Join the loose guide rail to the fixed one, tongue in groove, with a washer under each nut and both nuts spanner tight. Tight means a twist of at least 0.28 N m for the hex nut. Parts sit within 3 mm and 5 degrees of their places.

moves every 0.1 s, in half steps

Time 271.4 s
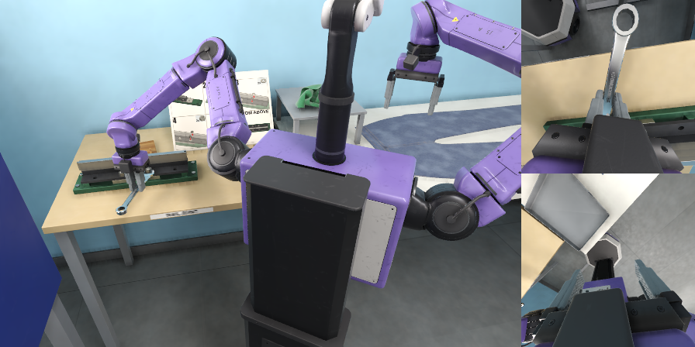C535 R593597458500600500590500457094e638564391 L400674484500600498401501515020e470573495

hold
hold
hold
hold
L499498503
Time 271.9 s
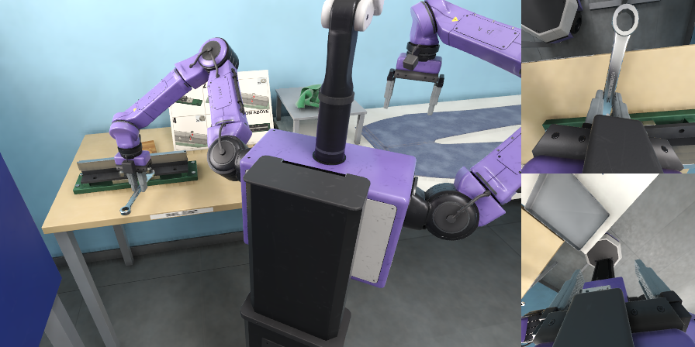C535 R593597458500600500590500457094e638564391 L401674484500600498401501512020e471574496

L498498505500498500500
L496500509
L496500509500500500500
L496498511
L497498515500502500500
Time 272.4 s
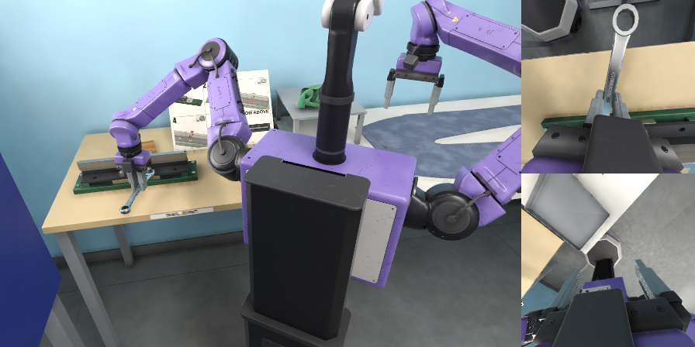C535 R593597458500600500590500457094e638564391 L400674485501600497401501513020e471574496

L494498519500502500500
L492498524
L491500527503504501500
L489500528
R501502506 L489500528505504502500
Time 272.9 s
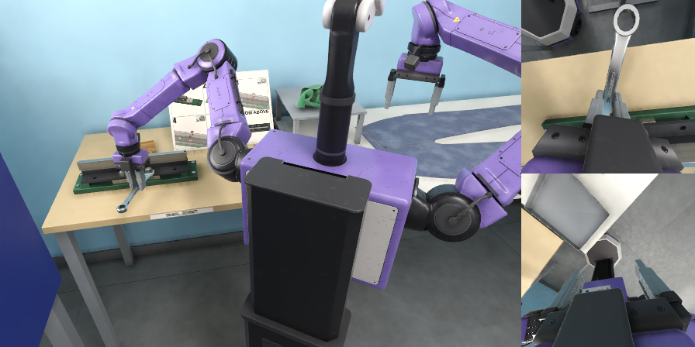C535 R593596457500600500590500457094e638564391 L399674486501600495401502516020e470575496

L490500530505504502500
L492500529505504502500
hold
hold
hold
L500502518
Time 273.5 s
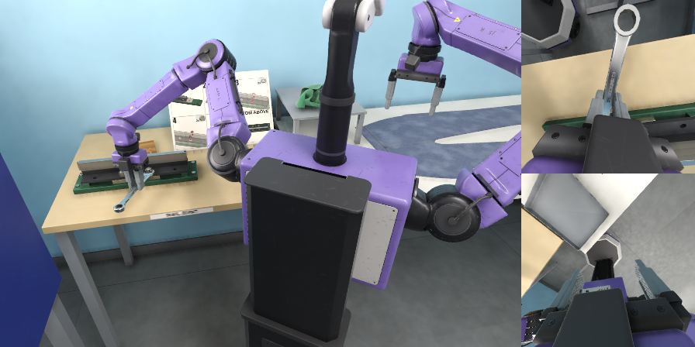C535 R593596456500600500590500457094e638564391 L398674486501600495402502519020e469576496

L504502507
L504502498505496502500
R499502507 L507500492503492501500
L518498491503482501500
L529498494502470499500
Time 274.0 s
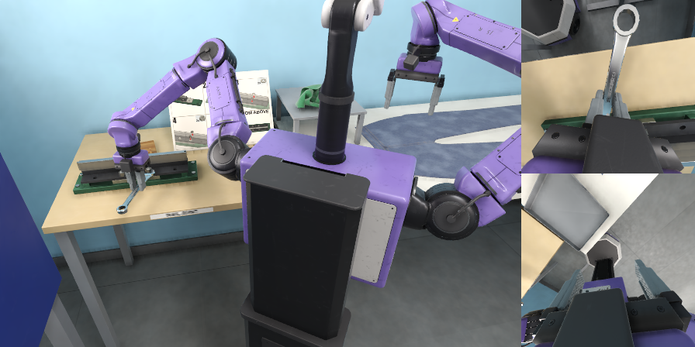C535 R593597458500600500590500457094e638564391 L399674486501600497401501516020e470574496

R500498500 L537498497500462500500e533500503
L537498502500460500500e535504507
L526500503500472500500e527504504
L514500502500484500500e513500503
L505500502
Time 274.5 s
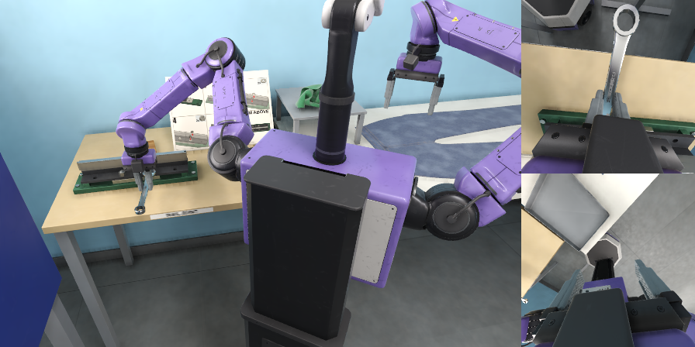C535 R593597458500600500590500457094e638564391 L406674485501600498400501491020e476574496

hold
R501500497 L501498502
hold
hold
L503500501
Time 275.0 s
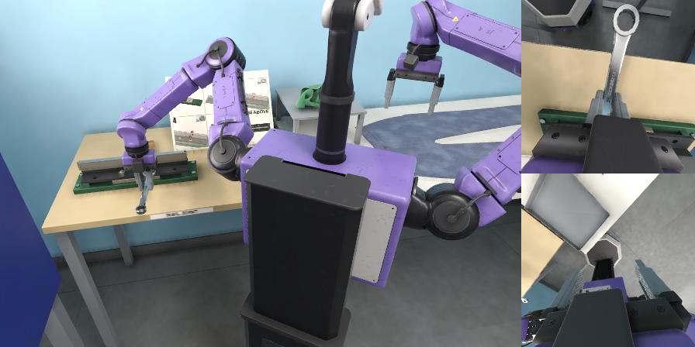C535 R593597458500600500590500457094e638564391 L406674485501600498400501490020e476574496

L504500503498500501500
L503500505
L502500508
L498500510
L496500513
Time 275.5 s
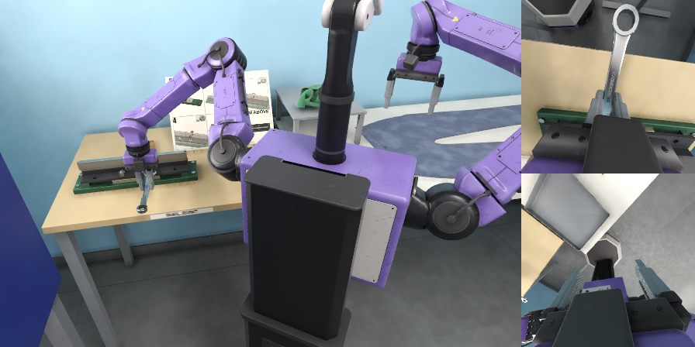C535 R593597458500600500590500457094e638564391 L406674486501600497401500489020e477575497

L494500514
L495498516500504500500
L496498513
L496496509500506500500
L496498505
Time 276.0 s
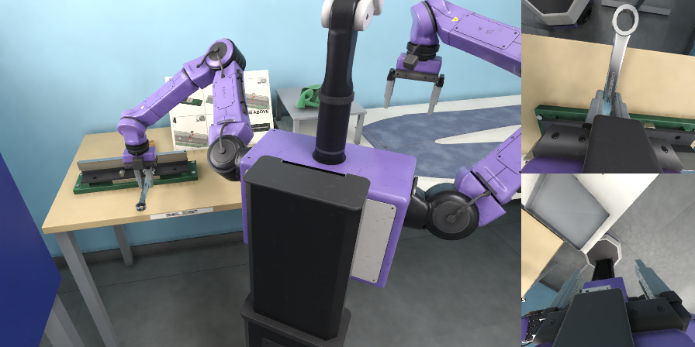C535 R593596458500600500590500457094e638564391 L405675489501600497400500491020e476575497

L496498502502508499500
L498498501
hold
hold
hold
L497496499500510500500
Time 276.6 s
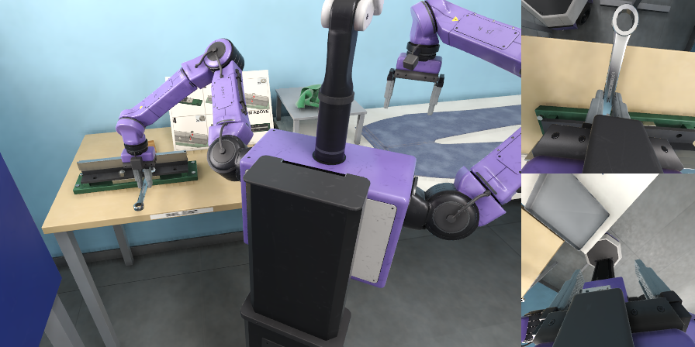C535 R593597458500600500590500457094e638564391 L404675489501600497400501494020e475575497

L491496500500518500500
L484498499500524500500
L482498500500528500500
L480498501500528500500
L481498503500528500500
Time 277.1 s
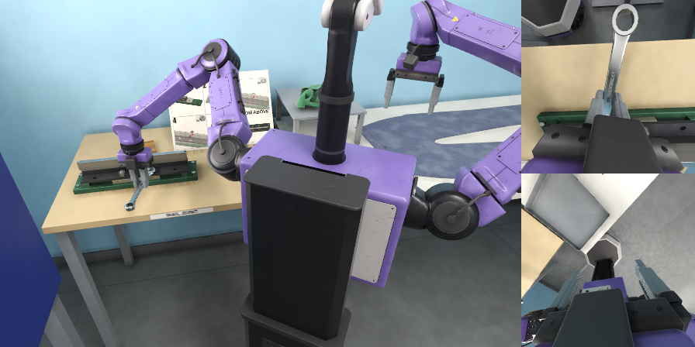C535 R593596458500600500590500457094e638564391 L400674489500600497400501509020e472575496

L483498502500524500500e487506500
L486498503500520500500
L490498503500514500500
hold
hold
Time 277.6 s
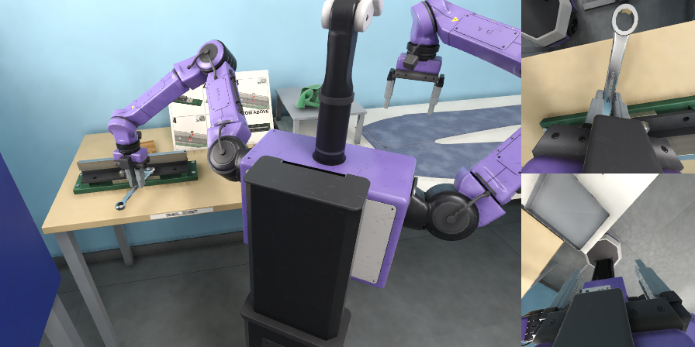C535 R593597458500600500590500457094e638564391 L398674490500600497402501521020e469576496

hold
L496500500501510502500
L489500501500518500500
L486500503500522500500
L486498503500522500500
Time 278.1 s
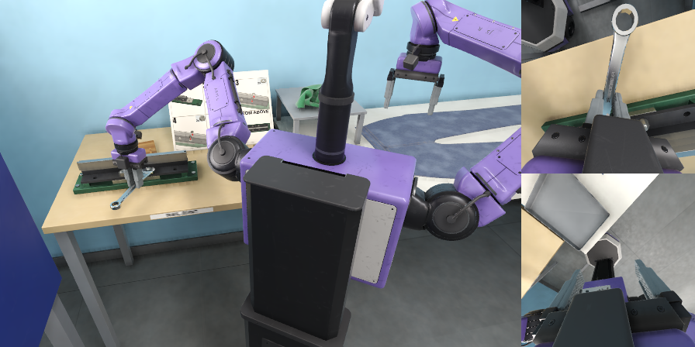C535 R593597458500600500590500457094e638564391 L396675490500600497405501531020e468576496

L490498503500516500500
hold
hold
hold
L496498502500510500500
L490498503500518500500
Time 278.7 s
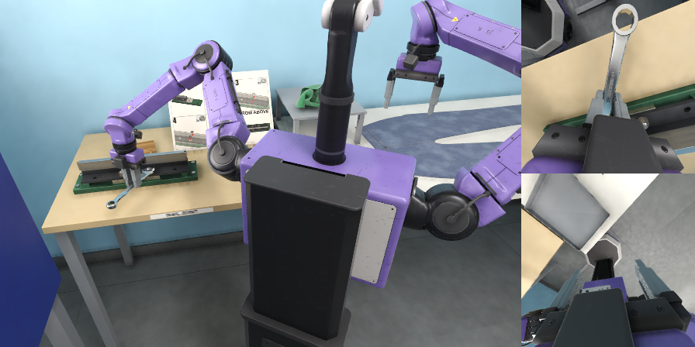C535 R593597458500600500590500457094e638564391 L394675491500600497406501535020e467576496

L487498505500524500500
L488498506500522500500
L493498504500516500500
hold
hold
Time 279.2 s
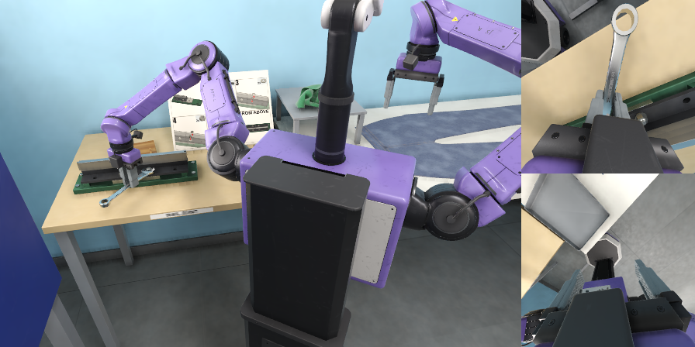C535 R593597458500600500590500457094e638564391 L392675492499600497412501547020e464576495

hold
L496498502500510500500
L491496505500518500500
L487496509500524500500e490506503
L485496510500528500500
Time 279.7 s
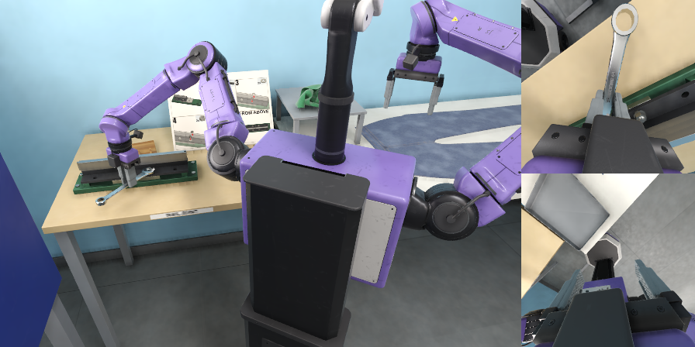C535 R593596458500600500590500457094e638564391 L390675492499600497416501554020e463576495

L486496512500528500500
L488498511500524500500
L492498506500516500500
hold
hold
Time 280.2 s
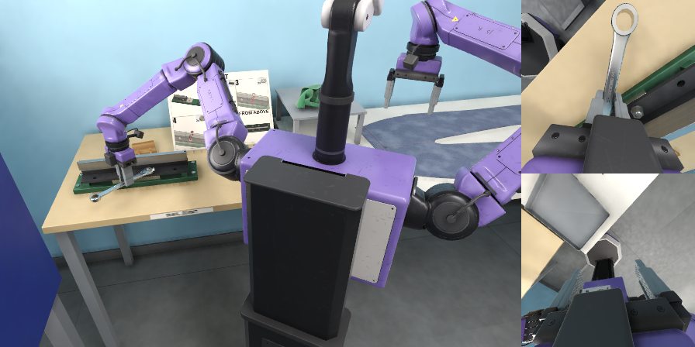C535 R593597458500600500590500457094e638564391 L388674494499600497424501565020e461577495

hold
L497498504500508500500
L493498508500514500500
L489498510500520500500
L488498511500524500500
L489498510500522500500
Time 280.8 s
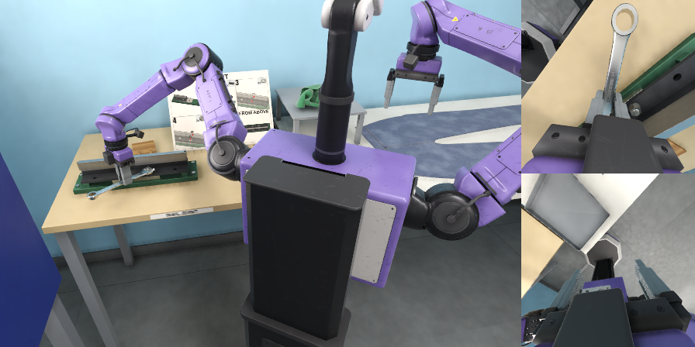C535 R593597458500600500590500457094e638564391 L386674496498600497432501573020e460577495

L491498509500520500500
hold
hold
hold
L498496492501502502500
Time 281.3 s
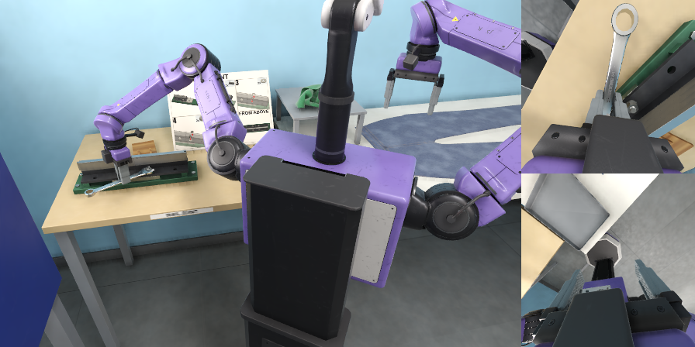C535 R593597458500600500590500457094e638564391 L385674497498600497438501578020e458577495

L493496486499502503500
L486496478
L485496474
L488498472500498500500
L495498473500492500500
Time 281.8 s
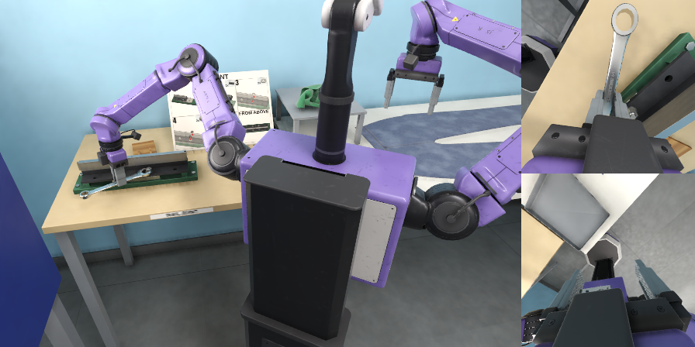C535 R593597458500600500590500457094e638564391 L382674493497600497438500578020e457577494

L511498472500478500500
L525496474500464500500e522498507
L541498470500450500500
L555500467500438500500
L564500467500430500500
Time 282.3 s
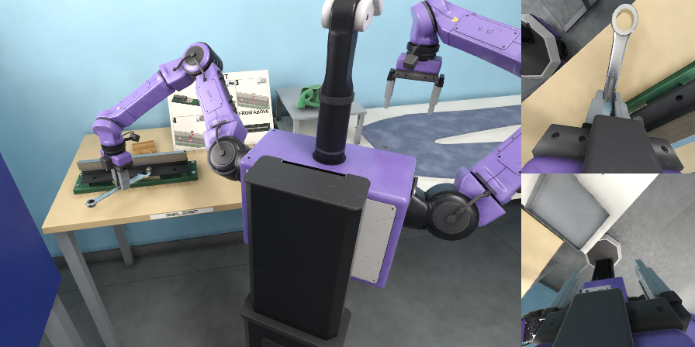C535 R593597458500600500590500457094e638564391 L388674487498600497419500558020e461576495

L570498471500426500500
L572498479500428500500
L572498488499430498500e561496509
L568498497499434498500
L561498505499440498500
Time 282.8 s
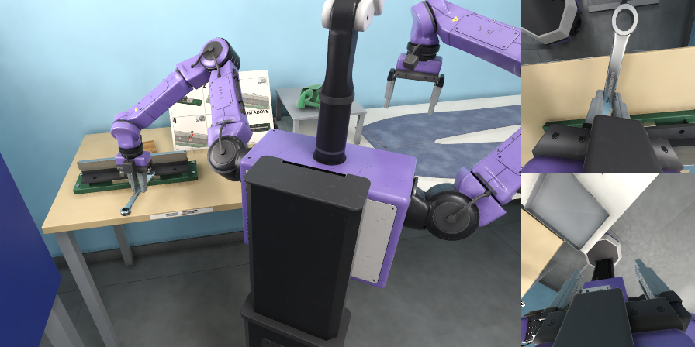C535 R593596458500600500590500457094e638564391 L401674483499600496401500513020e473574496

L547498510500452500500
L534500514500464500500
L519500511500478500500
hold
hold
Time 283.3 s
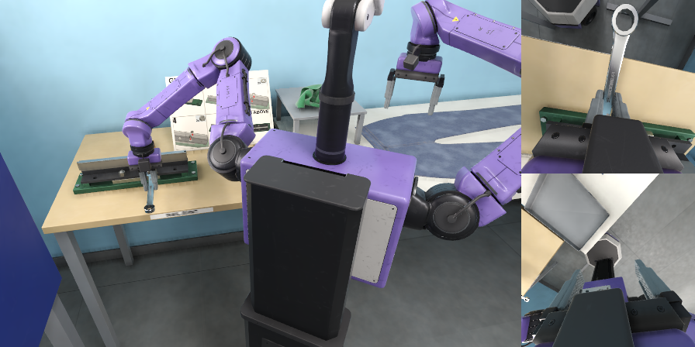C535 R593597458500600500590500457094e638564391 L409674485501600496402500482020e480574496

hold
L496498502502502499500
L493498504
L491498505
L494498505
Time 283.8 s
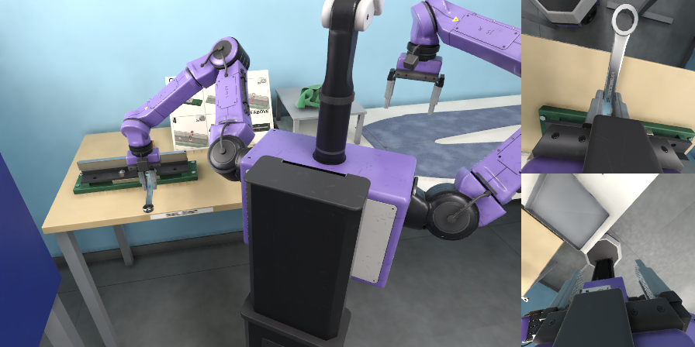C535 R593597458500600500590500457094e638564391 L408674486501600497402501483020e479574496

L496498506
L497498508
L496498509
L495500512
L493500513
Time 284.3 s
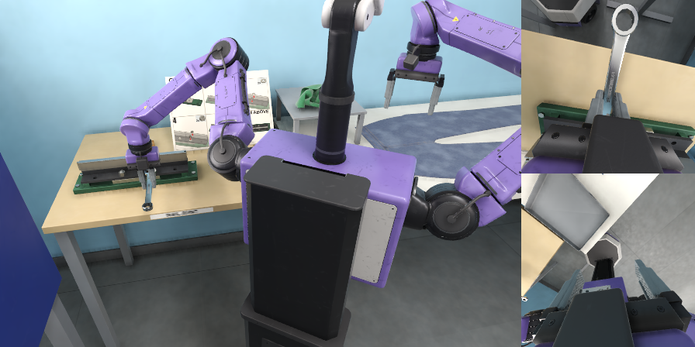C535 R593597458500600500590500457094e638564391 L407674488501600497402501483020e478574496

L493500513
L492498511502502499500
L493498508500504500500
L494498505500506500500
L495498503500506500500
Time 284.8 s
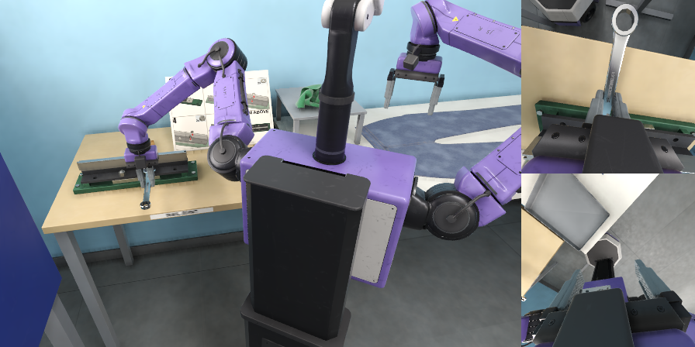C535 R593597458500600500590500457094e638564391 L406674490501600497401501485020e477575497

hold
hold
hold
L495498498501508502500
L489498496501514502500e495504503
L482496496500524500500e487504502
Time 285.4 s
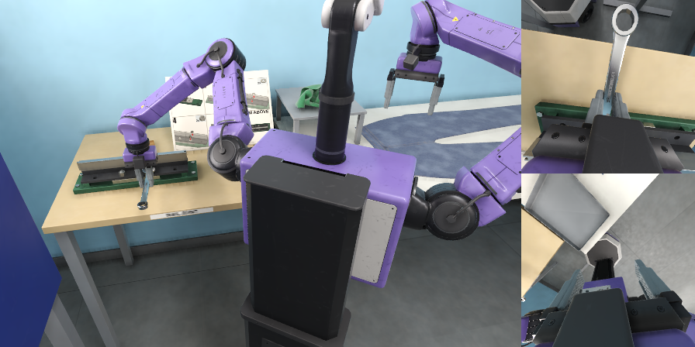C535 R593597458500600500590500457094e638564391 L405674490501600497401501490020e476575497

L477496498500528500500
L473496500500532500500
L471498501501534502500
L474498502501532502500
L479498504501526502500
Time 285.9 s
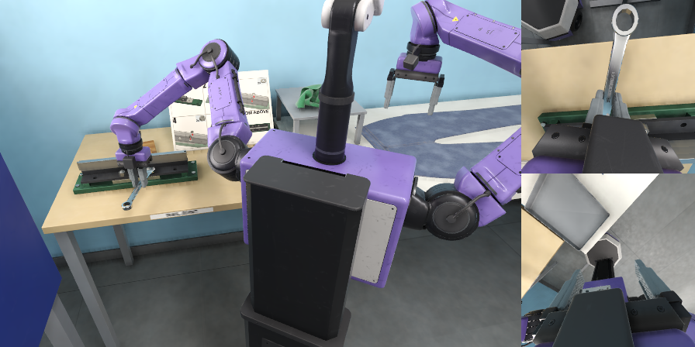C535 R593597458500600500590500457094e638564391 L399674490501600497401501514020e471575496

L484496504501520502500
L487498502501514502500
L491498500501510502500
hold
hold
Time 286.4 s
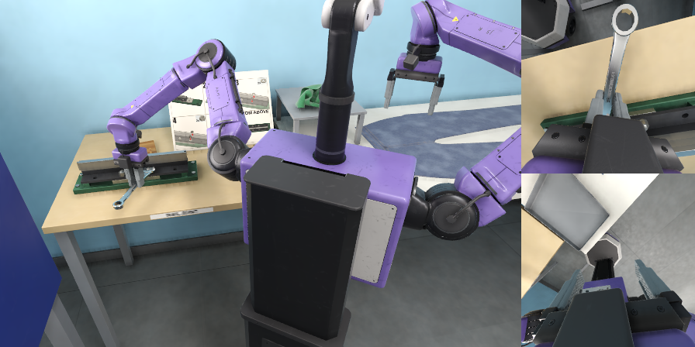C535 R593597458500600500590500457094e638564391 L397674490500600497403500524020e469575496

hold
L494498501500508500500
L486500503500518500500
L482500505500524500500
L483500506500522500500e487508502
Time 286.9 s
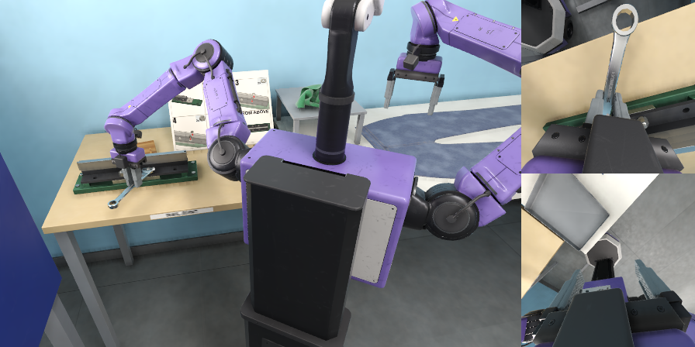C535 R593597458500600500590500457094e638564391 L395674491500600497406500533020e467575496

L488500504498516501500
hold
hold
L500498500
hold
L500498500500502500500
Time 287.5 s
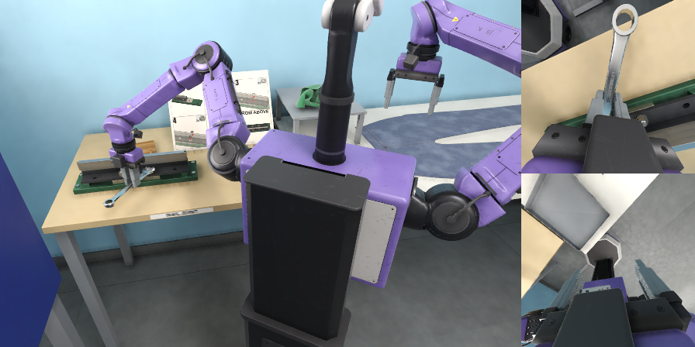C535 R593597458500600500590500457094e638564391 L394674491499600497408500539020e466576496

L493498504500510500500
L486498507500520500500
L483498511500528500500
L483498511502526499500
L488498508502518499500
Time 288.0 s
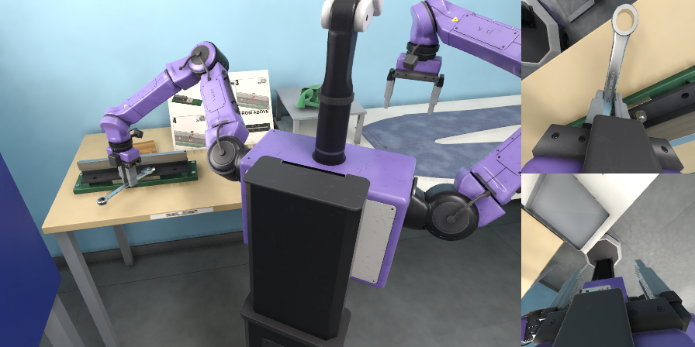C535 R593596458500600500590500457094e638564391 L391674492499600497415501553020e464576496

hold
hold
hold
hold
L494498505500510500500
L485498510500520500500
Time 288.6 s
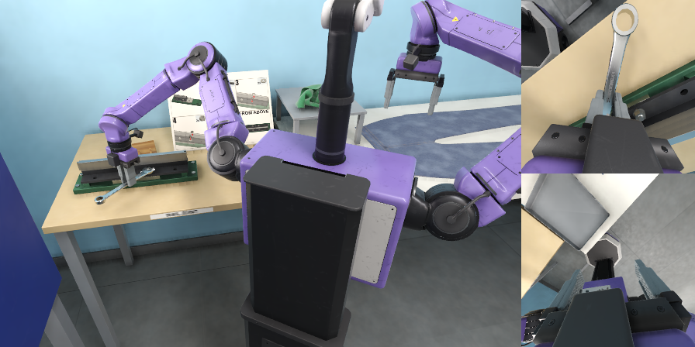C535 R593597458500600500590500457094e638564391 L390674493499600496418501557020e463577495

L482498514500528500500
L484500513503526501500
L489500510503518501500
L496498505
hold
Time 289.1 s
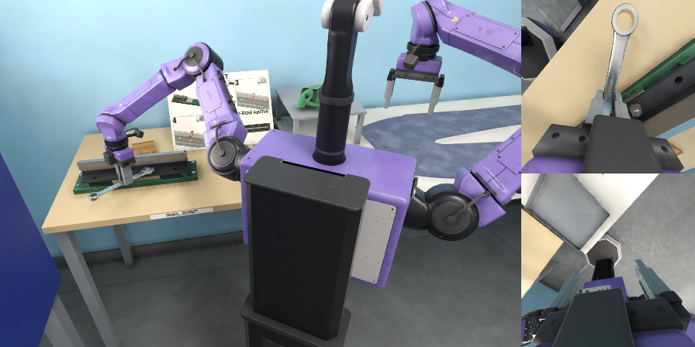C535 R593597458500600500590500457094e638564391 L387674495498600497427501569020e460577495

hold
L496498493
L493498486498500501500
L488498477
L486500473498498501500
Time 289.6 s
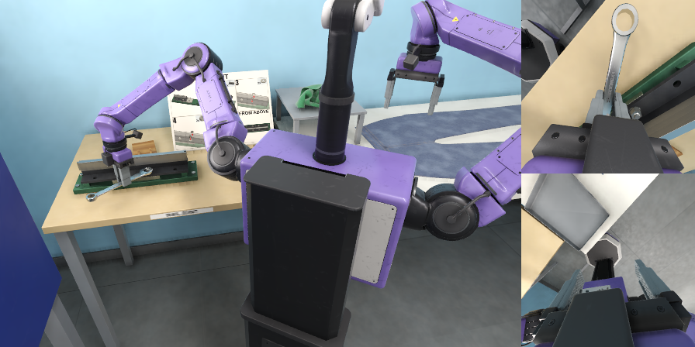C535 R593597458500600500590500457094e638564391 L386674493498600497428501569020e460577494

L490502471498494501500e492504502
L497500472501490502500e499504503
L513498478501480502500e511498504
L530496480502468499500e521492501
L547494478501452497500e533488503
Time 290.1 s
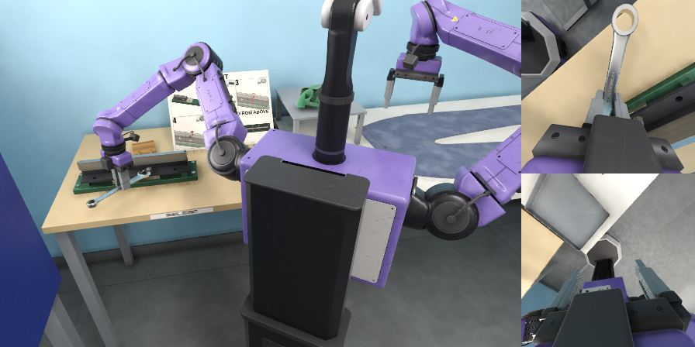C535 R593597458500600500590500457094e638564391 L388674487498600497419500558020e460577495

L558496473501438497500e540490504
L568496475500430500500
L571498482500426500500
L574498491500426500500
L574500500499426498500
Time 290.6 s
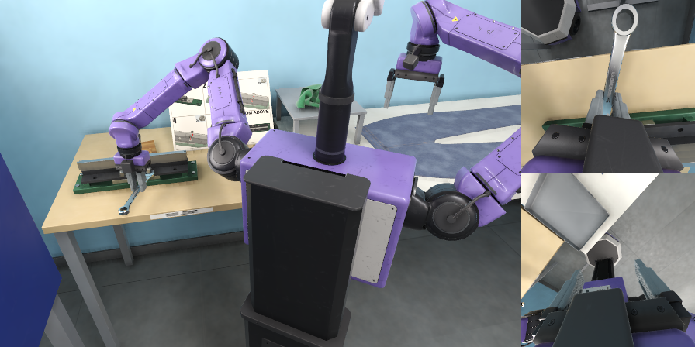C535 R593597458500600500590500457094e638564391 L402674484500600497400500508020e471574495

L569500508499432498500e561500505
L561500514499438498500
L545500518500450500500
L531498518500464500500
L515498512500478500500
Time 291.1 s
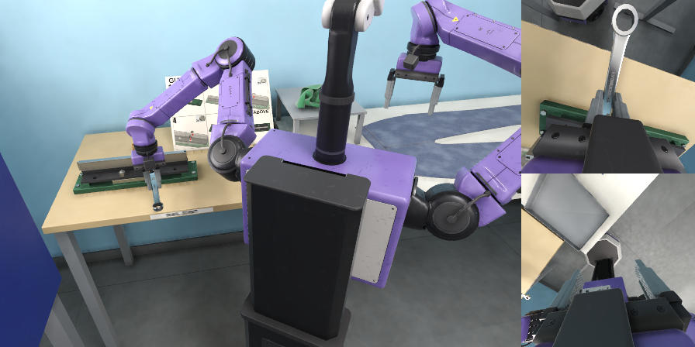C535 R593597458500600500590500457094e638564391 L412674486501600497404500471020e482574496

hold
hold
L498498501
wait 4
L499500498
L498500501
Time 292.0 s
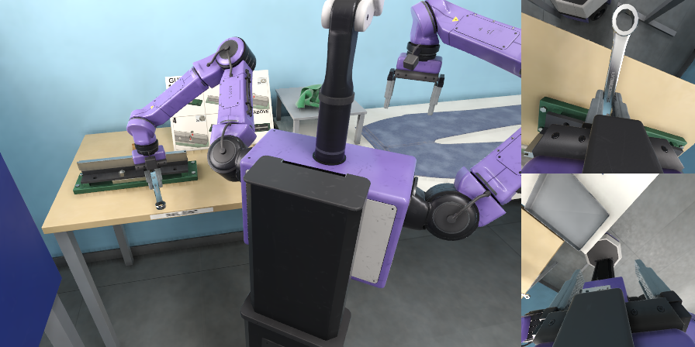C535 R593597458500600500590500457094e638564391 L412674487501600497406500467020e483574496

L496500505
L493498508
L491498509
L490498512
L490498512500500500500
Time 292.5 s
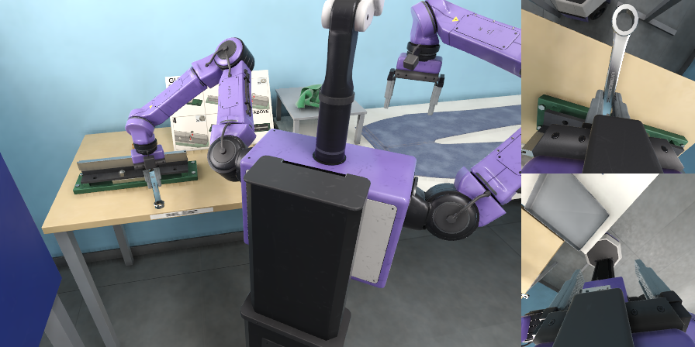C535 R593597458500600500590500457094e638564391 L411674489502600497406501467020e482574496

L489500510500502500500
L489500505
L490500503500504500500
L493500499500504500500
hold
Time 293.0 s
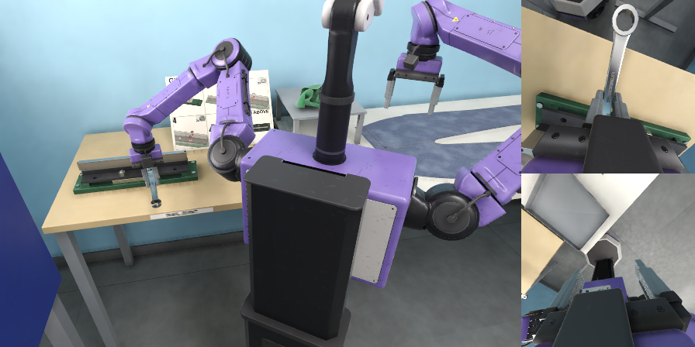C535 R593597458500600500590500457094e638564391 L409674491502600497405501470020e480575497

hold
hold
L492498497498508501500
L485498497498520501500e491506505
L473498496500532500500e480506505
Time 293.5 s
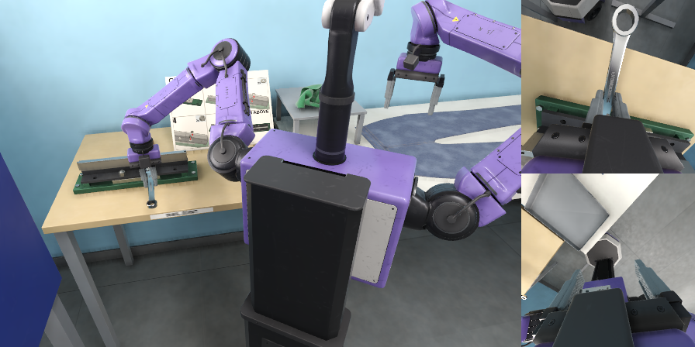C535 R593597458500600500590500457094e638564391 L407674490502600497403501477020e479575497

L469500496500540500500
L467500497501542502500
L468500498499540503500
L474500497499534503500
L479500499498526501500
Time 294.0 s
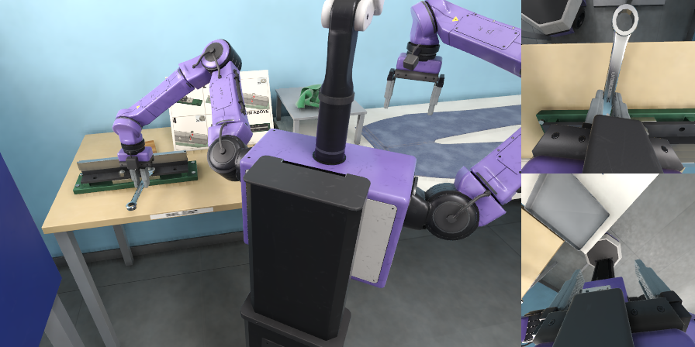C535 R593597458500600500590500457094e638564391 L401674489501600497400501504020e473576497

L488500499500516500500
L495500498
hold
hold
hold
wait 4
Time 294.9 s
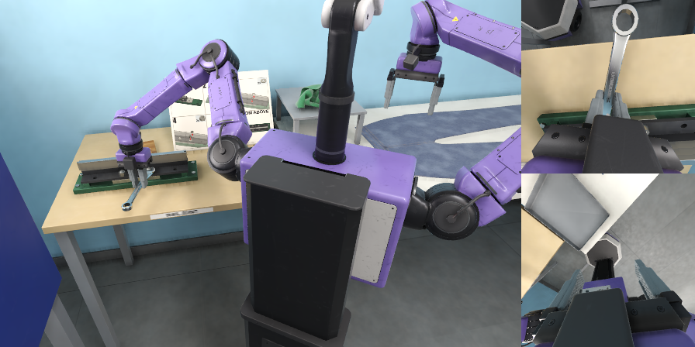C535 R593597458500600500590500457094e638564391 L400675489500600497401501511020e471575497

L493498499500510500500
L485498501500520500500
L473498505500534500500
L468496507500542500500
L465498511501544502500e475508499
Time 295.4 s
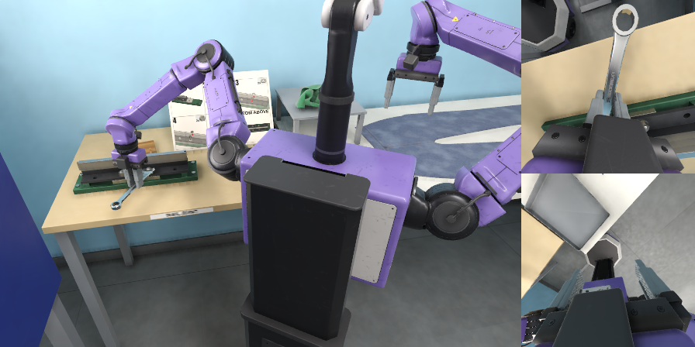C535 R593597458500600500590500457094e638564391 L395674490500600496405502531020e468576496

L468498512501542502500
L474498511501534502500
L481498507501526502500
L489498505501514502500
hold
